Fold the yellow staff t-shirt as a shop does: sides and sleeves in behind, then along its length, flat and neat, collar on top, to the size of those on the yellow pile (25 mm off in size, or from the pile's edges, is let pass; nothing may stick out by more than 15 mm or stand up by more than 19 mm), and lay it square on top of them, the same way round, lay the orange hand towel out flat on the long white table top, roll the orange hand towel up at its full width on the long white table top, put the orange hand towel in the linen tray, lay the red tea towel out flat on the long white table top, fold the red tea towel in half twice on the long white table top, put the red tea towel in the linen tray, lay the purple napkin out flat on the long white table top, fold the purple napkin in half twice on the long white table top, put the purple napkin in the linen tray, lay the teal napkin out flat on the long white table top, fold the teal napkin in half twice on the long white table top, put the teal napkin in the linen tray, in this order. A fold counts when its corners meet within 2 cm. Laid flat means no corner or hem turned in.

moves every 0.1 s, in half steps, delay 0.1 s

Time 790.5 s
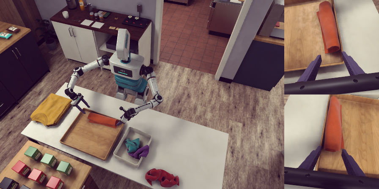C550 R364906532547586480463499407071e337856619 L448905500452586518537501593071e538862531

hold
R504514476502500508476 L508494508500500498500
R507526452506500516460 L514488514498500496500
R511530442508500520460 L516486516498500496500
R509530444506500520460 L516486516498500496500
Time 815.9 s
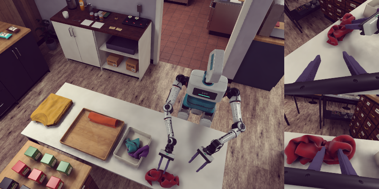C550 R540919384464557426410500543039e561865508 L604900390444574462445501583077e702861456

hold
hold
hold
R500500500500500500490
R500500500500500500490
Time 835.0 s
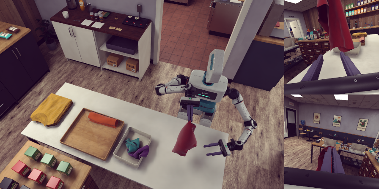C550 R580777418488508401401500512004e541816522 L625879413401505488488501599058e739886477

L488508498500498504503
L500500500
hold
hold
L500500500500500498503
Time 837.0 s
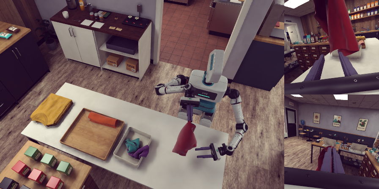C550 R580777418488508401401500512004e541816522 L606882410400501495495500600045e719888471

L418506485500508502500e408482476
L426506489500504502500e424484483
L436502495500500500495
L440502499
L444502499
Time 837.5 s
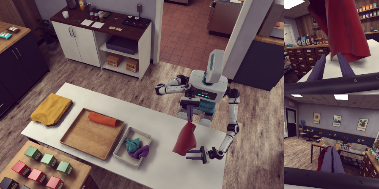C550 R581777418488508401401500512004e541816522 L587883408400499499499500600040e699884467

L466504499
hold
hold
hold
hold
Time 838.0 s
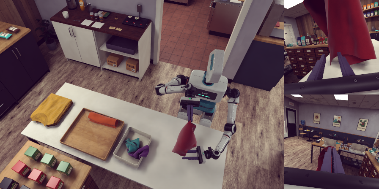C550 R581777418488508401401500512004e541816522 L582883408400500499499500600040e695883467

L500500500
hold
hold
hold
hold
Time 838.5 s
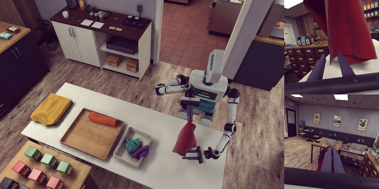C550 R580777418488508401401500512004e541816522 L582883408400500499499500600040e695883467

hold
hold
L500500500500500500490
hold
hold
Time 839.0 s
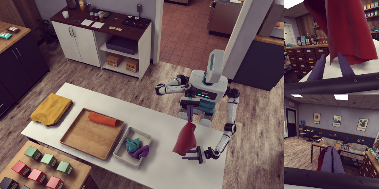C550 R580777418488508401401500512004e541816522 L582883408400500499499500600040e695883467

hold
hold
hold
L500500500500500500490
hold
L500500500500500500490
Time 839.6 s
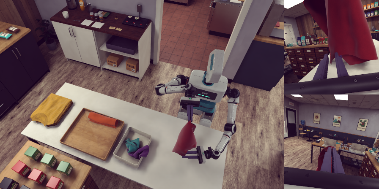C550 R580777418488508401401500512004e541816522 L582883408400500499499500600020e695883467

hold
L500500500500500500489
hold
hold
hold
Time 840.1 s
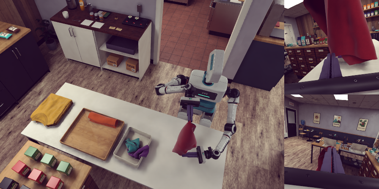C550 R581777418488508401401500512004e541816522 L582883408400500499499500600002e695883467

hold
hold
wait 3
R492510504502496500500 L516486496488496490500
R482520508502492500500 L534474493478492480500
R478522510502490500500e468518527 L540468493476492478500
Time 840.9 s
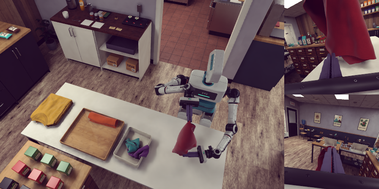C550 R579779419491509401400500509004e538819524 L586881407400507495496509600002e702882465

R478520508502490500500 L540470493476492478500
R478522508504490500500 L540470491476492478500
R480524508504490500500 L540470493476492478500e560450481
R480522508502490500500 L540470491476492478500
R478522506502492500500 L540470489476490478500
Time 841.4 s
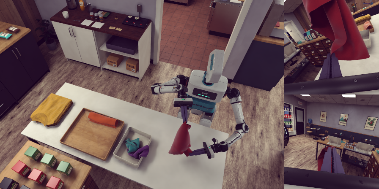C550 R573785422500512401400500500004e531824530 L597872405405525483492533594002e718870460

R478522508502492500500 L540470491476490478500
R480526508504490500500 L542468491476492476500
R476538510506488502500 L544458491476492476500
R472550510506488502500 L546448491476490476500
R472556510506488500500 L546444491474490474500
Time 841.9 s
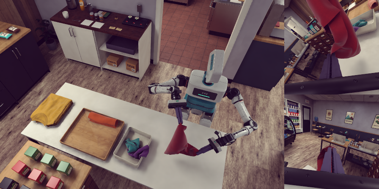C550 R566795424509516402400499490004e525831538 L609862402414538467493556583002e729856459

R472556510506486500500 L546444491474490474500
R472556510506486502500 L548444491474490476500
R472556510506488502500 L548444491474490476500
R472556512506488502500e485520538 L548444491474490476500
R472556512506486502500 L550444491474490476500
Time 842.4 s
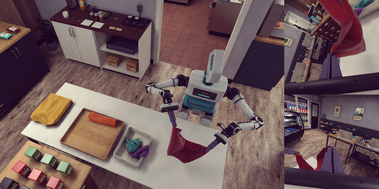C550 R559810427521521405402499478004e520839548 L622846399428546448501576565002e734844459

R472554510508486502500 L548442493476490476500e514454506
R472556510508488502500 L548440493476490476500
R470556510506488502500 L550442491474490474500
R470558510506486502500 L550442491474490474500
R470556510506486502500 L548440491474490476500
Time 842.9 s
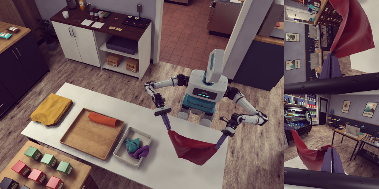C550 R551826431533528410406499466004e518845555 L636830397444545431515588545002e737833460

R472552512506488502500 L546444491476490478500
R484532508 L528466496484494486500
R496510502502498500500 L510488498
hold
hold
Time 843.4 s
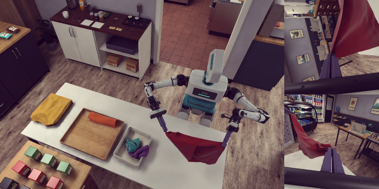C550 R547833432538530413408500460004e518848557 L642822396452542423523591535002e738829461

hold
R500502500
hold
L498500502
L498500502
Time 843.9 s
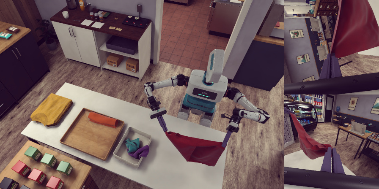C550 R547833432538531413408500460004e518848557 L642822396452542423523591535002e738829461

hold
hold
hold
hold
hold
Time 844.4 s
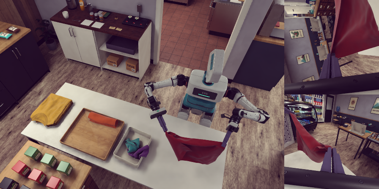C550 R547833432538531413408500460004e518848557 L642822396452542423523591535002e738829461

hold
hold
hold
hold
hold
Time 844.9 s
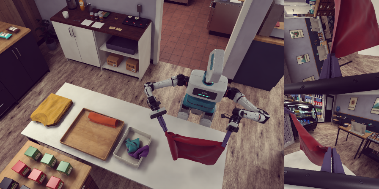C550 R547833432538531413408500460004e518848557 L642822396452542423523591535002e738829461

hold
hold
hold
hold
hold
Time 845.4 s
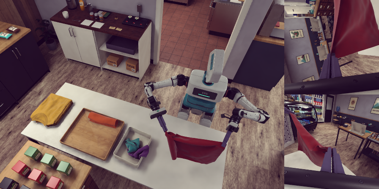C550 R547833432538531413408500460004e518848557 L642822396452542423523591535002e738829461

hold
hold
hold
hold
hold
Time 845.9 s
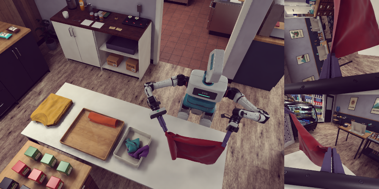C550 R547833432538531413408500460004e518848557 L642822396452542423523591535002e738829461

hold
hold
hold
hold
hold
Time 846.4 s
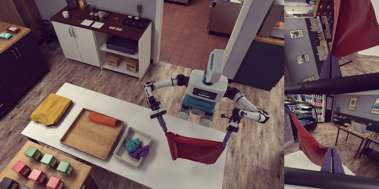C550 R547833432538531413408500460004e518848557 L642822396452542423523591535002e738829461

hold
hold
hold
R516528500498502500500 L482476508496502502500
R532556497496504498500 L464450517492504506500
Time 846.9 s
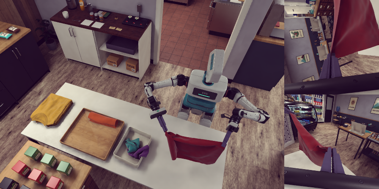C550 R549835432537530412408499461004e518849558 L641820397451541423522591534002e737829461

R538566497496504498500 L458440523490504506500
R536564497496502498500 L460442523490506506500
R538564495496502498500 L460442523490506508500
R538564495496504498500 L460444523490506508500e476476498
R540566497496504498500 L460444521488506506500
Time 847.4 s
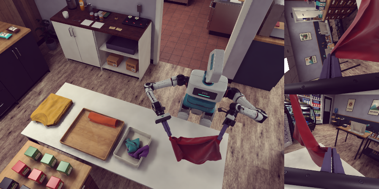C550 R559854431534526410407500464004e518855562 L629805403445531422517595525002e729823459

R542566499496502498500 L460444523490506506500
R554566493494502498500 L454452525492508506500
R566566487494502498500 L448462527492508506500
R572566485494504498500 L446464529492508506500
R570566485494504498500 L446464529494508506500
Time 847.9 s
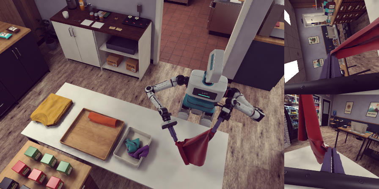C550 R575872428533521408406500467004e522869559 L616792410438522424514598517002e720818459

R568566485494504498500 L448464529494508506500
R564562487494504498519 L452468527494506504500
R540540491 L470480518496504502500
L490492506498502502500
L500498500
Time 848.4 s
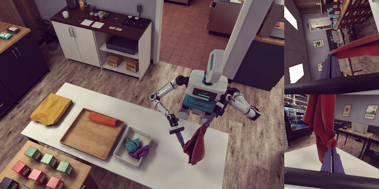C550 R588884426531516406405500469014e533887555 L607786415434517426511599512002e712814459

hold
hold
hold
hold
R500500500500500500522
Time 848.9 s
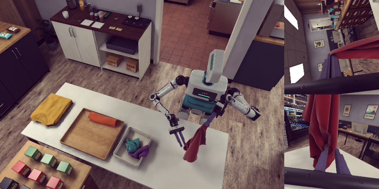C550 R588884426531517406405500469023e533886555 L607786415434517427511599512002e713815459

hold
hold
hold
R498500506500500500505
R489502532502500500500
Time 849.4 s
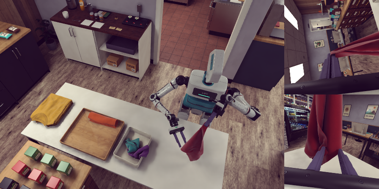C550 R588884426531517406405500469050e533886555 L607786415434517427511599512002e713815459

R477502562502500502504
R471504574
R471502574502500500505
R471502572
R471502574502500500505
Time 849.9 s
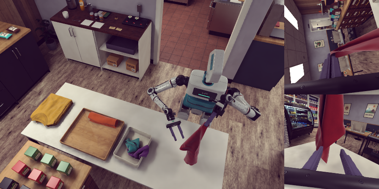C550 R580885445530519407405500469059e526880575 L607786415434517427511599512002e713815459

R471504574
R475504568502500500500
R487502540
R496500512500498500500
R500500500
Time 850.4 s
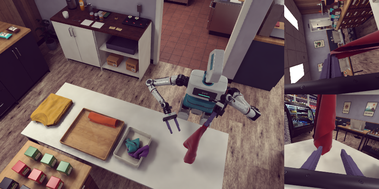C550 R575885459531520407405500469064e523870590 L607786415434517427511599512002e713815459

hold
hold
hold
R500500500
hold
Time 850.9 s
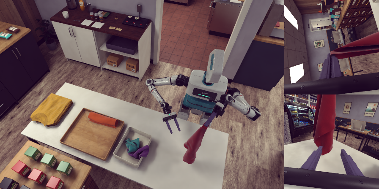C550 R575886459531520407405500468064e523870590 L607786415434517427511599512002e713815459

hold
hold
hold
hold
hold
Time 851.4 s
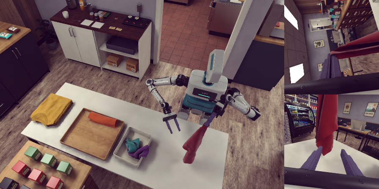C550 R575885459531520407405500468064e523870590 L607786415434517427511599512002e713815459

hold
hold
hold
hold
hold
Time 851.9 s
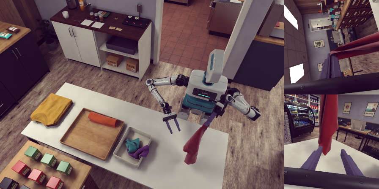C550 R575885459531520407405500468064e523870590 L607786415434517427511599512002e713815459

hold
hold
hold
hold
hold
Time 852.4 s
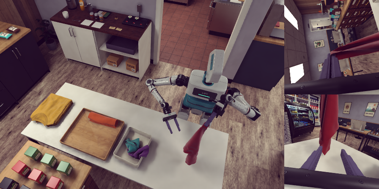C550 R575885459531520407405500468064e523870590 L607786415434517427511599512002e713815459

hold
hold
hold
hold
hold
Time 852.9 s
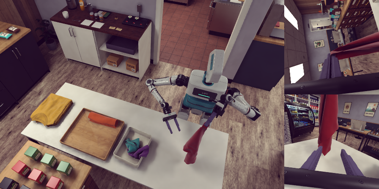C550 R575885459531520407405500468064e523870590 L607786415434517427511599512002e713815459

hold
hold
hold
hold
hold
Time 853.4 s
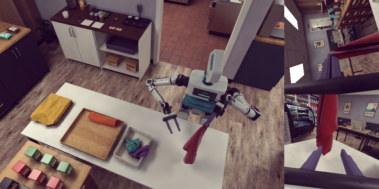C550 R575885459531520407405500468064e523870590 L607786415434517427511599512002e713815459

hold
hold
hold
hold
hold
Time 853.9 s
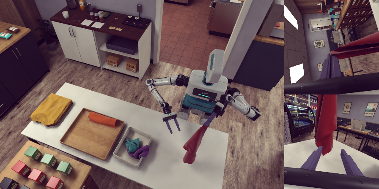C550 R575885459531520407405500468064e523870590 L607786415434517427511599512002e713815459

hold
hold
R516506490500506500500 L502498490500488500500
R532510479500512500500e532578471 L506496480500478500500
R536510477498514500500e543590465 L504496476500474500500
R536510477498516500500e551588465 L506496476500474500500e468472511
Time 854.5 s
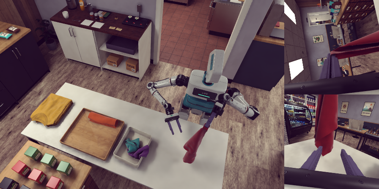C550 R581887455524520405403500475064e528883585 L607785412444517419510599514002e708812459

R538510477500516500500e559582463 L506496478502474500500
R538508477500514500500e563576463 L508494478502474500500
R536510477498514500500e567568463 L506496478500474500500
R536512477498514500500e569562465 L506496478500474498500
R536508475500514500500e573556465 L508494478500474500500
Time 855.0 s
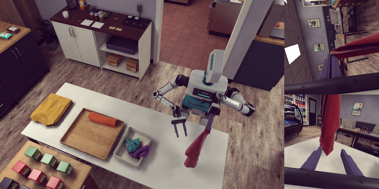C550 R591890449511519402401500489064e546903575 L609784405466519408507598517002e697805463

R536508477500514500500e577548467 L508496478500474500500
R538510477498514500500e577542469 L506498478502476500500
R536512477498514500500 L506496480502476500500
R536510477500514500500 L508494480500474500500
R536510477500514500500 L508496480500474500500
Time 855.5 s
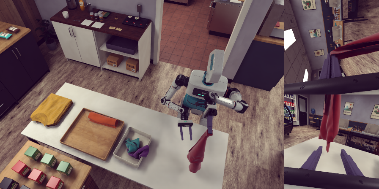C550 R600893442497518402400499503064e567914566 L611783399489520403502598520002e684802468

R536510477498514498500 L506496480500474500500
R534510479498514498500 L506494482500476500500
R522506490 L504496492500486500500
hold
L500500500498500500500
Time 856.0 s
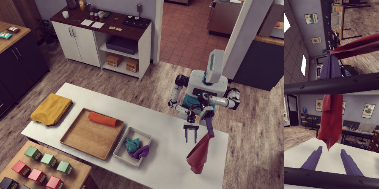C550 R607895438488517402401500512064e582917562 L612782396505521402499598521002e674800474

hold
hold
R500498498
hold
R500500500
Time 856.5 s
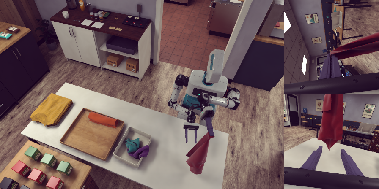C550 R607894438489517402401500512064e582917562 L612782396506520402499598520002e674801474

hold
hold
hold
hold
hold
